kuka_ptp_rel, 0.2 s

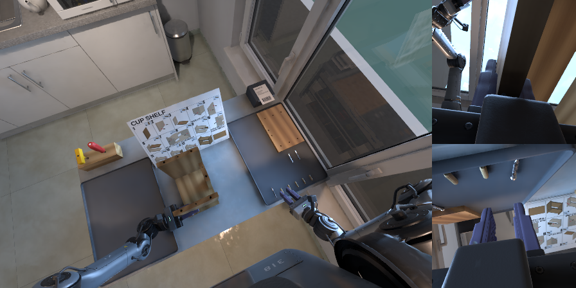R joints -7 56 -103 87 72 -10 -119, 142 -343 74, 79 12 -61, -12 99 5, 26. L joints 29 33 -117 64 43 56 -129, 248 59 126, 0 -100 2, 100 0 0, 20. Torso joints 655. Base. Camera 208 -21 960, 30 -13 -94, -40 -92 0

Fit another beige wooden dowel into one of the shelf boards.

R: PTP_REL {A1 -3.02, A2 -2.77, A3 4.01, A4 -3.54, A5 -0.89, A6 -2.94, A7 1.47}
L: PTP_REL {A1 -0.03, A2 0.00, A3 0.02, A4 -0.05, A5 0.01, A6 0.03, A7 0.01}
L: GRIP(0.0)
